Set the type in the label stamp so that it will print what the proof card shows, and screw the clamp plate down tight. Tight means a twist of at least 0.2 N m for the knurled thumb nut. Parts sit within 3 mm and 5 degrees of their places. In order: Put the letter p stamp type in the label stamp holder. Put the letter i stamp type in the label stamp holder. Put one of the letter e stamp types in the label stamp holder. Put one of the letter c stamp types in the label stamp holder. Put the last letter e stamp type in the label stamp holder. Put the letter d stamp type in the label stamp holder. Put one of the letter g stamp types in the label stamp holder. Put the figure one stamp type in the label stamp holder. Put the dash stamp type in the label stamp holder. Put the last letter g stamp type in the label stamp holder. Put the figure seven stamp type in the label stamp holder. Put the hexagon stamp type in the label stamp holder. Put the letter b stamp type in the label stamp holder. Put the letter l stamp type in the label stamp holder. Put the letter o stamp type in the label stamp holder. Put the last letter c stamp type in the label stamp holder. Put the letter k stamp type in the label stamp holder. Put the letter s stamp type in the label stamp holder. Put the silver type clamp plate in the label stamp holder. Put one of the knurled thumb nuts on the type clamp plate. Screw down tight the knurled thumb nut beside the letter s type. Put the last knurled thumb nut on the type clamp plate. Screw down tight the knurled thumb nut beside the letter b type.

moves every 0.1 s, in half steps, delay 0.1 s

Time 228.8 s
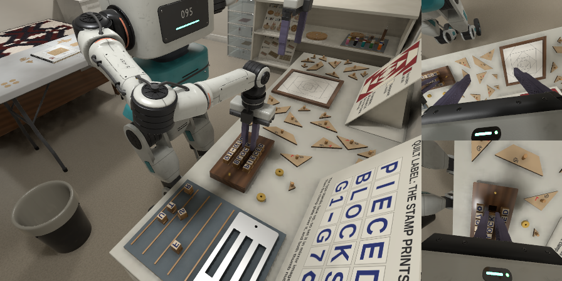C542 R531643400505600499583496445018e473565352 L572589482500600501563499578128e565544551

R500504500
R500508500
R499508502
R499506502
R500504500
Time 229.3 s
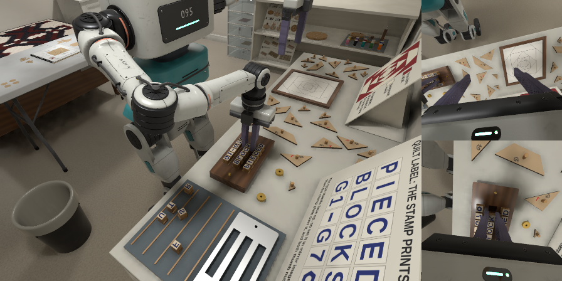C542 R531644400505600499583496445018e473566352 L572589482500600501563499578128e565544551

hold
hold
R500502500500500500515
R500502500500500500506
hold
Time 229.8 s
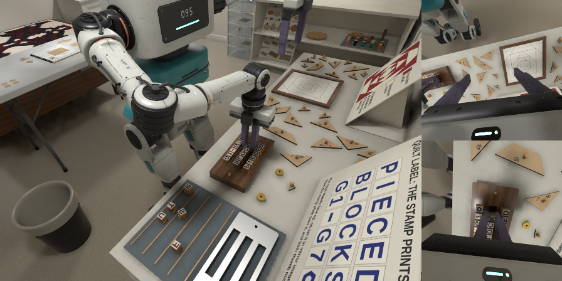C542 R531644400505600499583496445018e473566352 L572589482500600501563499578128e565544551

hold
hold
R500500500
hold
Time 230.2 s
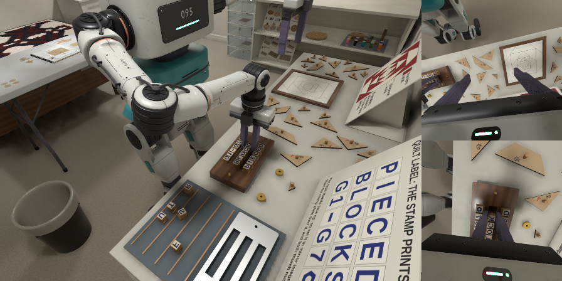C542 R531644400505600499583496445024e473566352 L572589482500600501563499578128e565544551

hold
R500490500
R500480500
R500470500
R498464499
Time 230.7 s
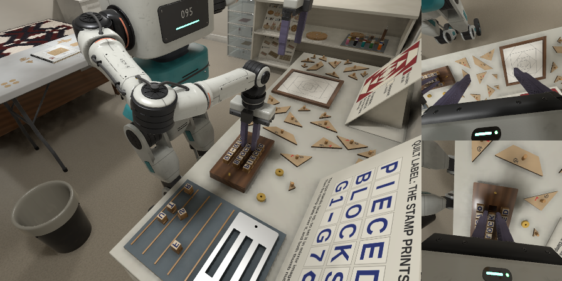C542 R531641400505600499583496445024e473565352 L572589482500600501563499578128e565544551

R495468494500494500500
R489476488500486500500
R482486477499478502500
R473496469499474502500
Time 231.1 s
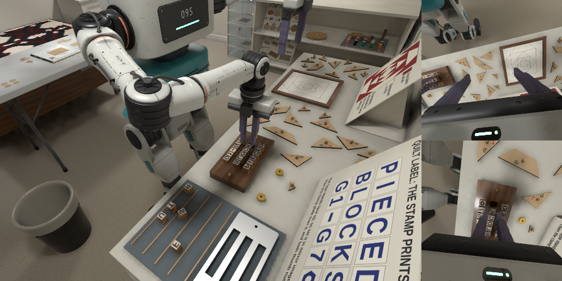C542 R529635398505600500587495451024e471562350 L572589482500600501563499578128e565544551

R464502460500472500500
R456502452500470500500
R450500443500470500500
R449500437502470501500
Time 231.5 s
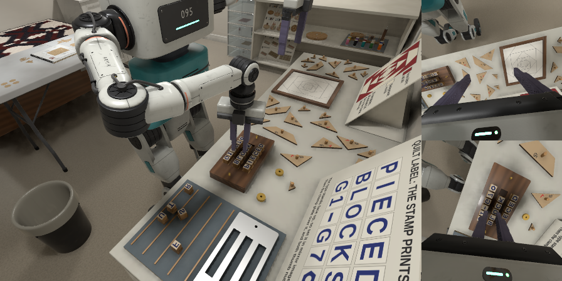C542 R521635388505600500596495472024e462560344 L572589482500600501563499578128e564544551

R447500433500470503500
R443502431499470502500
R439502430500470500500
R437500429500470500500
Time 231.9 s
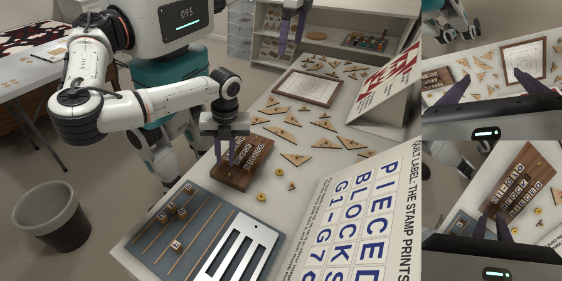C542 R508635374505600502600495495024e444559337 L572589482500600501563499578128e564544551

R438498428499470502500
R439498426499470502500
R442498433499470502500
R445498439499470502500
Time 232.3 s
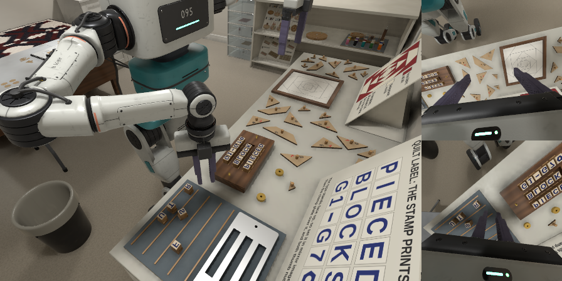C542 R494635358504600503598495518024e424556335 L572589482500600501563499578128e564544551

R449500444499470502500
R455502449499470502500
R462504456500470500500
R469504464500472500500
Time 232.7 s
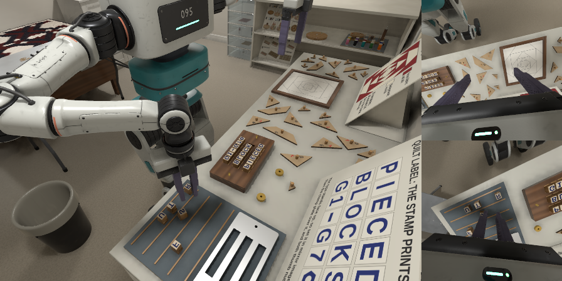C542 R483635346503600503591496541024e409555336 L572589482500600501563499578128e564544551

R478506475499478502500
R487510484499484502500
R493518493
R497524498500498500500
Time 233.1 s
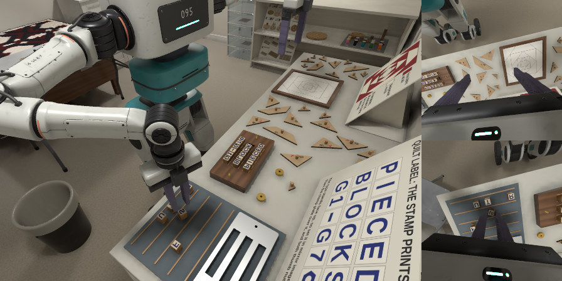C542 R479637342503600504584496554024e404555338 L572589482500600501563499578128e564544551

R500528500
R502530501
R502528501
R500524500
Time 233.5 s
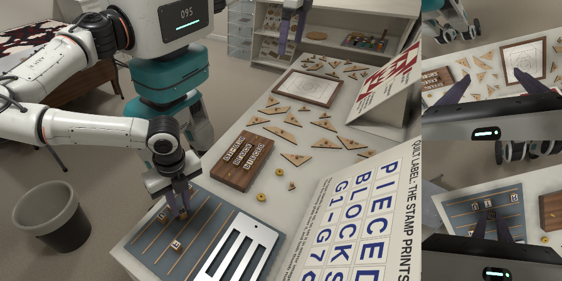C542 R479643342502600504584496555024e404556338 L572589482500600501563499578128e565544551

R499520502
R500514500
hold
hold
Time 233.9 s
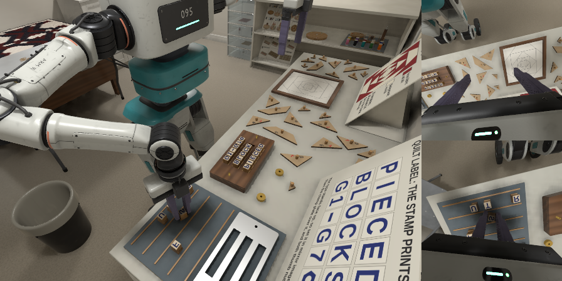C542 R479647342503600504584496554024e405558338 L572589482500600501563499578128e565544551

R500500500
hold
R500500500500500500486
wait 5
R500500500500500500492
hold
hold
R500486500
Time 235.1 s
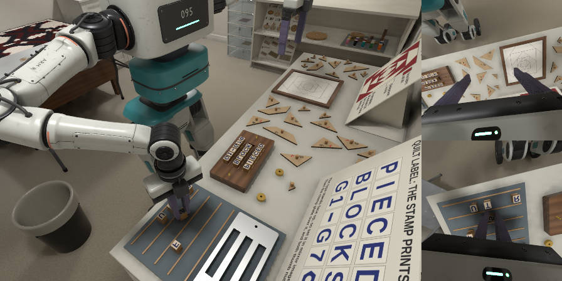C542 R479647342503600504584496555018e405558338 L572589482500600501563499578128e565544551

R501470498
R501456498
R503448502
R505454506500506500500
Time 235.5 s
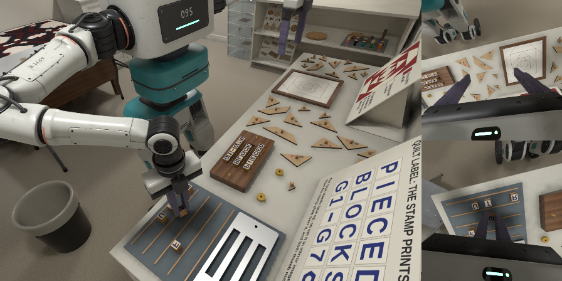C542 R479641341503600504584496555018e404556338 L572589482500600501563499578128e565544551

R509464511500512500500
R517480521500518500500
R525494530502524501500
R532500537502526501500
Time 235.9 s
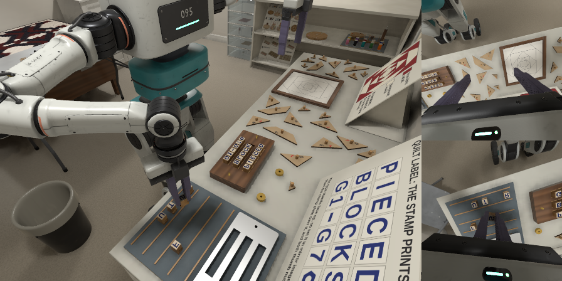C542 R481633344503600503588495547018e405555337 L572589482500600501563499578128e565544551

R538500544500528500500
R545500551500528500500
R550500557500526500500
R554500562500526500500
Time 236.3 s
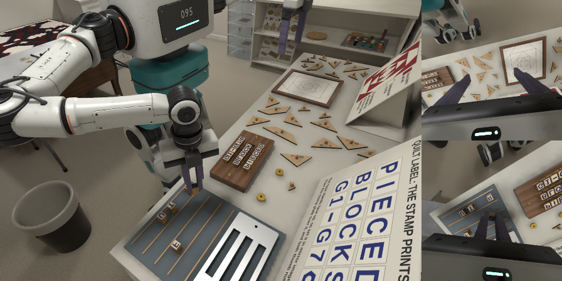C542 R490633354503600503596496527018e416556335 L572589482501600501563499578128e565544551

R556500563501526498500
R556500566501526498500e582484501
R558500570501528498500 Le500500500
R561496570500528500500e588502517
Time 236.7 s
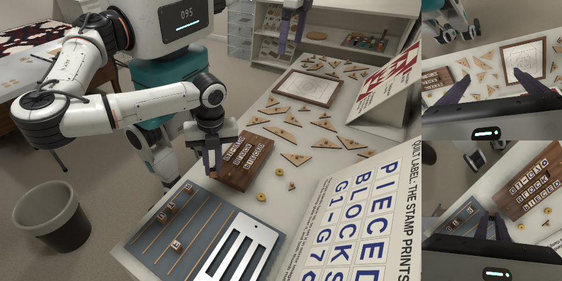C542 R504633369504600502600496505018e439555335 L572590482500600502563498578128e565545551

R562498572501526498500
R557502572501526498500
R560498568501528498500
R555498565501528498500
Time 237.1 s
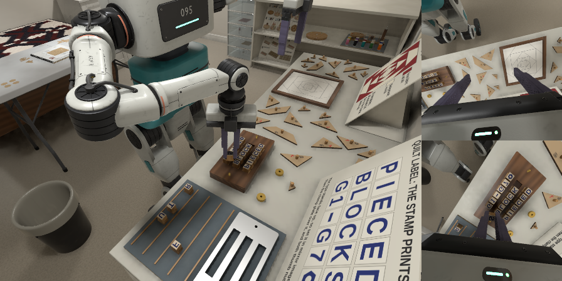C542 R518633385504600501599496484018e458559342 L572589482500600502563498578128e564543551

R548500560500526500500
R544500553498526499500
R540500547500526497500
R535500541501526498500
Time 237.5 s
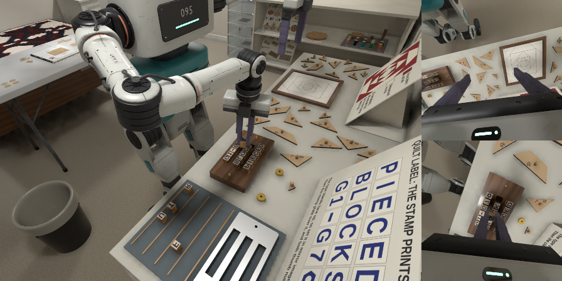C542 R527633396504600500594496466018e469560348 L572589482501600502563498578128e564543551

R528502534501526498500
R518506523501520498500
R511508512500514500500
R505512506500508500500
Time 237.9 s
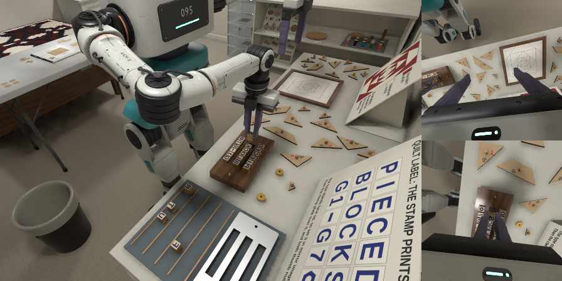C542 R533633403505600500586496449018e476561354 L572589482500600501563499578128e564543551

R502516501
R500520500
R500522500
R499522502
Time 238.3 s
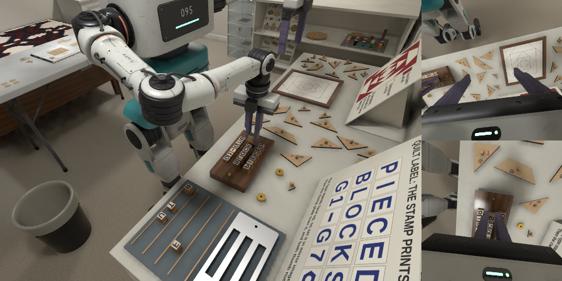C542 R534637404505600499584496446018e477563355 L572589482500600501563499578128e564543551

R500518500
R501512498
R500508500
hold
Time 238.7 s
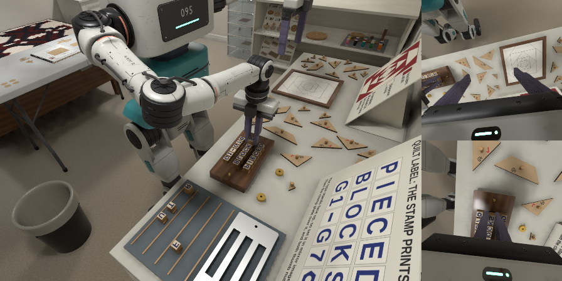C542 R534641404505600499584496446018e476565355 L572589482500600501563499578128e564543551

hold
R500500500
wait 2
R500502500
R500504500
R500506500
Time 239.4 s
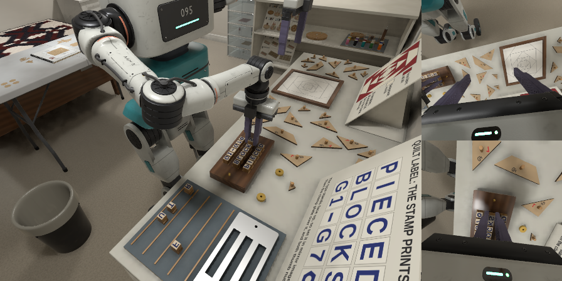C542 R534641404505600499584496446018e476565355 L572589482500600501563499578128e564543551

R500508500
hold
R500502500
hold
